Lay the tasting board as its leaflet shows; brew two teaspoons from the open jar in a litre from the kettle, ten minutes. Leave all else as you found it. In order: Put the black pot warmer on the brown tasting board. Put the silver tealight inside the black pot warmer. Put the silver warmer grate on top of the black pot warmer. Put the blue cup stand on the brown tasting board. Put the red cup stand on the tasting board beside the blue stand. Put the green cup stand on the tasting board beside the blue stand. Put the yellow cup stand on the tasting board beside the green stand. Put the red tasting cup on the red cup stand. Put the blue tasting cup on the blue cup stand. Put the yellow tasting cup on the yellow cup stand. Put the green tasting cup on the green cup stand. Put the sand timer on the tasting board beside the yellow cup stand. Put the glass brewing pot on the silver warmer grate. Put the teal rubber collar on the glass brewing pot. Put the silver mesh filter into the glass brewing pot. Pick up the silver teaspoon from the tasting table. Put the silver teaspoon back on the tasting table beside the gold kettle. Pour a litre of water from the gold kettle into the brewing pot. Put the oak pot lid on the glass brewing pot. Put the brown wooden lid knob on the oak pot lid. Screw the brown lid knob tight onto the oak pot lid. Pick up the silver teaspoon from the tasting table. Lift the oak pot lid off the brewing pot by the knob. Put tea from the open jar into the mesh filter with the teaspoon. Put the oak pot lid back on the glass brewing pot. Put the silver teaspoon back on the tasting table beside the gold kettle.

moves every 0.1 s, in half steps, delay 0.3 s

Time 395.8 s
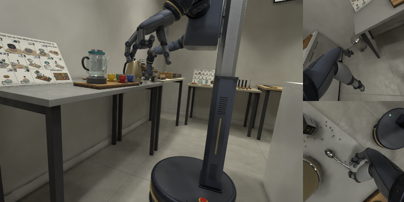C511 R485519618433563540563576486015t515532624i524562626m506562625r490541565l478539560e564442630 L497494379499600501600501491096t515512623i524394624m507394626r490460566l479461560e581394379

R555426508 L448452571504524510500
R560424509 L447450569505526511500
R560424509 L448450568506524510500
R557428509 L447450569505522508500e464500485
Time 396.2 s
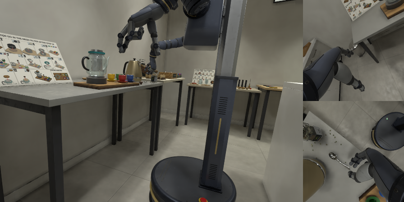C511 R493503619433563540563576486015t515532624i524562626m506562625r490540566l478539560e578433633 L486485392495600502598506479096t515512623i524394624m507394626r490460566l479461560e573388378

R553436509 L444450568504520510500e452492488
R539456509 L443450571504520510500
R526474507 L446450572504522510500
R514488503 L445452570505524508500
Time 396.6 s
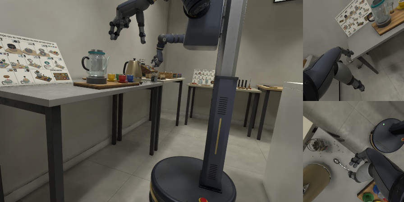C511 R505488620433563540563576486015t515532624i524562626m506562625r490540566l478539560e590428633 L476475405489599506592512464096t515512623i524394624m507394626r490460566l479461560e568389375

L444454568506524510500
L444458566505522511500
L450466562503516508500
L461480551503510505500
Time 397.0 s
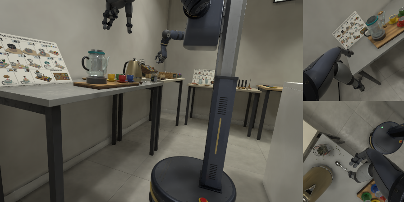C511 R512481622433563540563576486015t515532624i524562626m506562625r490540566l478539560e598425632 L463464421485598511584519449096t515512623i524394624m507394626r490460566l479461560e556391371

L476492534502506503500
L490498514
L497500502
L500500500
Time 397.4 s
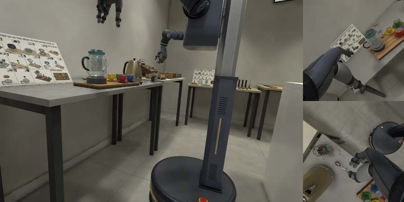C511 R512482622433563540563576486015t515532624i524562626m506562625r490540566l478539560e598425632 L452456436481597516575525439096t515512623i524394624m507394626r490460566l479461560e540395368

hold
hold
hold
R498500501499504503500
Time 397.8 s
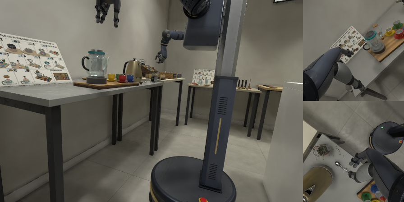C511 R512481621433563540563576486015t515532624i524562626m506562625r490540566l478539560e598425632 L451456437480597516575526438096t515512623i524394624m507394626r490460566l479461560e539395368

R499500503499508506500
R499500506497512507500
R497500507495516510500
R495502508494520513500
R496502509493524516500
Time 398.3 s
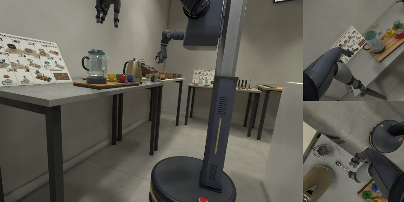C511 R512482622434562542561578483015t515532624i524562626m506562625r490540566l478539560e598425632 L451456437480597516575526438096t515512623i524394624m507394626r490460566l479461560e540395368

R497500511492528517500
R499500513488532519500
R497502514488536522500
R495502515486538523500
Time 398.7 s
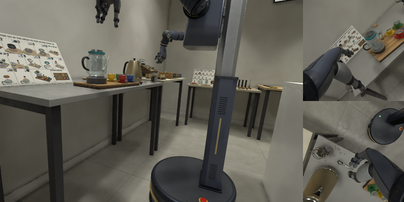C511 R511482624435557551548582469015t515532624i524562626m506562625r490540566l478539560e600425631 L451456437480597516575526438096t515512623i524394624m507394626r490460566l479461560e540395368

R495502515484540527500
R498502515482544528500
R498502515479546527500
R496500517477546531500
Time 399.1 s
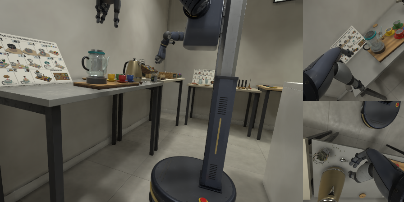C511 R510482627441553561527584453015t515532624i524562626m506562625r490540566l478539560e603424631 L451456437480597516575526438096t515512623i524394624m507394626r490460566l479461560e540395368

R496500517475548532500
R498498515471548533500
R497496514469548534500
R497496514467550535500
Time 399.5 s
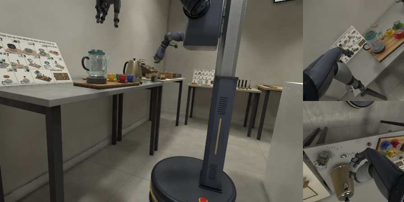C511 R510482631453552571489577437015t515532624i524562626m506562625r490540566l478539560e607423629 L451456437480597516575526438096t515512623i524394624m507394626r490460566l479461560e540395368

R496494512464548537500
R496492512461546536500e525482487
R495488510459544536500e521480489
R495486508457544537500e519482488
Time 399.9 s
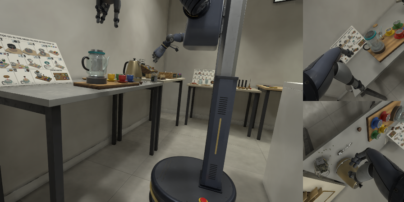C511 R510482635467559574447553434015t515532624i524562626m506562625r490540566l478539560e612422628 L451456437480597516575526438096t515512623i524394624m507394626r490460566l479461560e540395368

R495482508454542536500e523482488
R496480505451538535500e520482487
R495476503450534536500e522482486
R497474502449530535500e522482486
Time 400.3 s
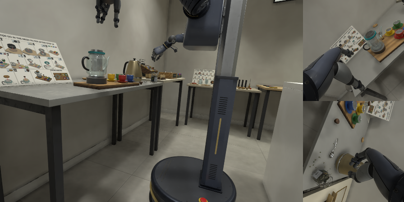C511 R509480637473574561414510450015t515532624i524562626m506562625r490540566l478539560e618417624 L451456437480597516575526438096t515512623i524394624m507394626r490460566l479461560e539395368

R497468499448528533500e518480487
R501466497446526531500e515478486
R501464494445520530500e515480486
R505462492444516528500
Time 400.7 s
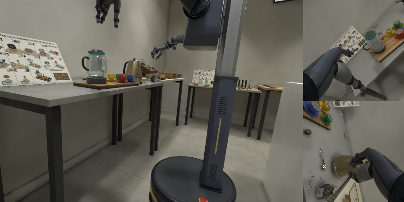C511 R507474636464586537407471477015t515532624i524562626m506562625r490540566l478539560e622413621 L451456437480597516575526438096t515512623i524394624m507394626r490460566l479461560e539395368

R507462493445514525500e516480485
R508460490446512522500e515482486
R510460486443508519500e510478486
R511458488445506518500e510476486
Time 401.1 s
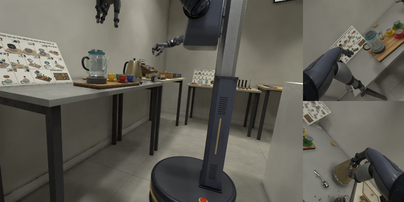C511 R507467634451586511413450504015t515532624i524562626m506562625r490540566l478539560e625409619 L451456437480597516575526438096t515512623i524394624m507394626r490460566l479461560e539395368

R513460487449502516500e509478487
R516460485449500513500e509480487
R518464484450498510500e509482487
R518464487452498507500e504480488
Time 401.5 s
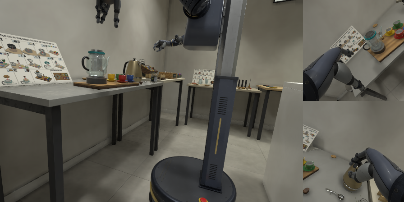C511 R509457630437574477424446535015t515532624i524562626m506562625r490540566l478539560e628403615 L451456437480597516575526438096t515512623i524394624m507394626r490460566l479461560e540395368

R518466487455496504500e503480489
R519468488457494503500e504480491
R519472488461494501500e504482491
R519474488462494500500e504484491
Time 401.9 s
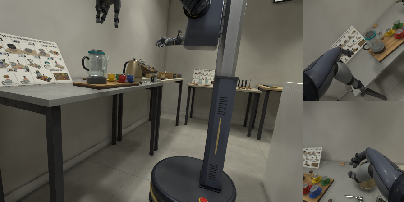C511 R513448626433556452426457552015t515532624i524562626m506562625r490540566l478539560e630399612 L451456437480597516575526438096t515512623i524394624m507394626r490460566l479461560e540396368

R517476489467494500500e502486492
R515478490470494498500e502486492
R514480491473494498500e498486494
R512482493477496498500e503492493
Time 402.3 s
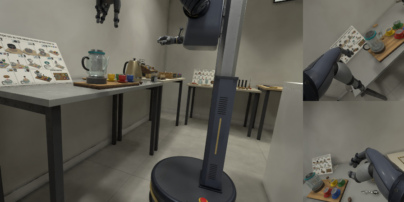C511 R517441622435539434424473559015t515532624i524562626m506562625r490540566l478539560e630395610 L451456437480597516575526438096t515512623i524394624m507394626r490460566l479461560e539395368

R510486494482496497500
R510490494485496498500
R508492497487496499500
R503494498490498499500
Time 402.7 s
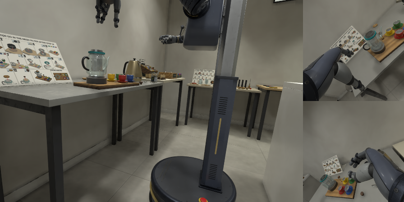C511 R520436620438526426422486560015t515532624i524562626m506562625r490540566l478539560e631393609 L451456437480597516575526438096t515512623i524394624m507394626r490460566l479461560e539395368

R502496499
hold
R502500499
hold
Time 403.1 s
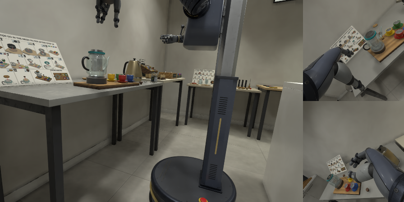C511 R522434619440520423420492560015t515532624i524562626m506562625r490540566l478539560e630391608 L451456437480597516575526438096t515512623i524394624m507394626r490460566l479461560e539395368

hold
hold
B500500496
B500500490
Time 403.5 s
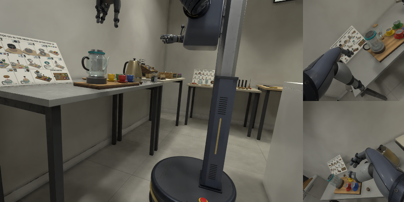C511 R522434619440520423420492560015t515532624i524562626m506562625r490540566l478539560e631391608 L451456437480597516575526438096t515512623i524394624m507394626r490460566l479461560e539395368

B500500481
B500500473
R501500502 B500500465
L499500503500502500500 B500500458
B500500452
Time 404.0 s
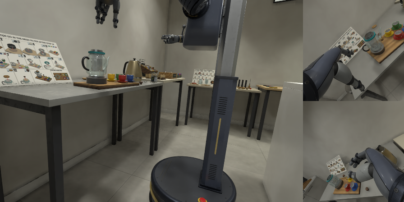C511 R527434621437520425423492563015t515532624i524562626m506562625r490540566l478539560e636391605 L449456442481597517572526436096t515512623i524394624m507394626r490460566l479461560e533395370

R503500501 B500500446
B500500440
B500500434
B500500430
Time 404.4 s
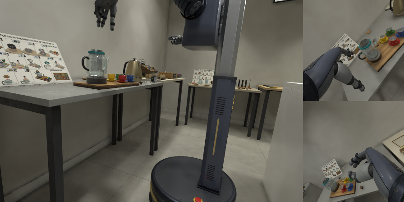C511 R542434626429520433430492571015t515532624i524562626m506562625r490540566l478539560e648391599 L444456457483597519564526427096t515512623i524394624m507394626r490460566l479461560e520396375

L501500502 B500500426
B500500423
B500500421
B500500419
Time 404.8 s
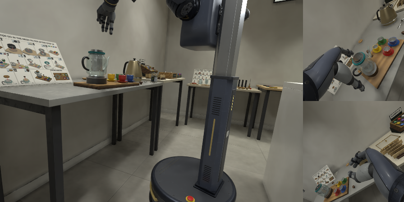C511 R574434631416520450448492585015t515532624i524562626m506562625r490540566l478539560e672391577 L439456488488597523546526415096t515512623i524394624m507394626r490460566l479461560e492396393

B500500418
B500500418
B500500419
B500500420
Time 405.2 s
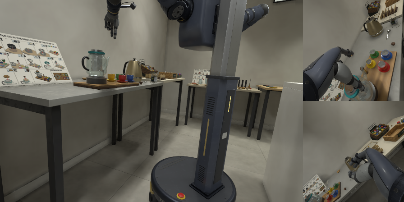C511 R603434628407520469467492594015t515532624i524562626m506562625r490540566l478539560e686391558 L441456518493597525526526407096t515512623i524394624m507394626r490460566l479461560e475396411

B500500423
B500500426
B500500430
B500500435
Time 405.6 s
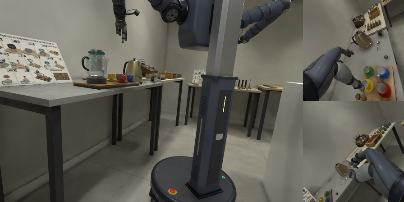C511 R640434616402520496495492600015t515532624i524562626m506562625r490540566l478539560e701391522 L454456554500597526500526403096t515512623i524394624m507394626r490460566l479461560e455396445

B500500440
B500500446
B500500452
R498500501 B500500459
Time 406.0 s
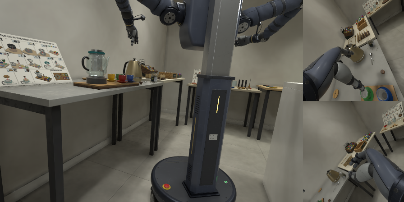C511 R664434600404520517516492598015t515532624i524562626m506562625r490540566l478539560e704391496 L469456579505597525480526406096t515512623i524394624m507394626r490460566l479461560e448396471

L499500498 B500500466
B500500474
B500500482
R498500501 L497500499 B500500490
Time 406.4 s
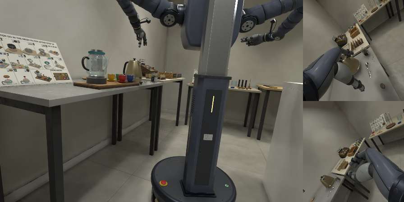C511 R678434587407520530529492595015t515532624i524562626m506562625r490540566l478539560e704391480 L483456593509597524466526409096t515512623i524394624m507394626r490460566l479461560e447396488

B501500496
B506500500
B514500501
B523500501
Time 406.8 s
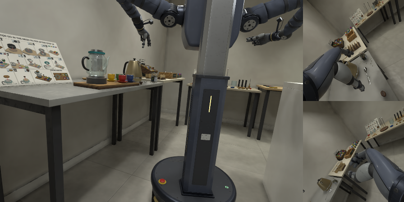C511 R683434582408520535534492594015t515532624i524562626m506562625r490540566l478539560e703391475 L487456597510597524462526411096t515512623i524394624m507394626r490460566l479461560e447396493

B531500500
L500502507 B538500500
B545500500
B551500500
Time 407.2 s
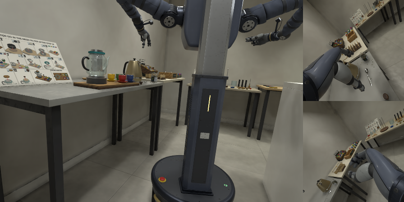C511 R683434587409520535534492594015t515532624i524562626m506562625r490540566l478539560e704391481 L487456602510597524462526411096t515512623i524394624m507394626r490460566l479461560e447396498

R499500503 B556500500
B561500500
B565500500
B568500500
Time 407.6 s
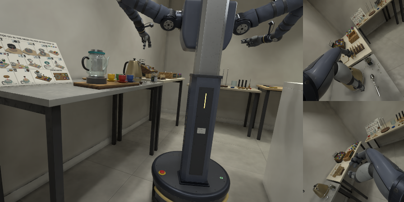C511 R684434607409520535534492594015t515532624i524562626m506562625r490540566l478539560e705391500 L488456622510597524462526411096t515512623i524394624m507394626r490460566l479461560e448396517

B569500500
B570500500
B569500500
B568500500
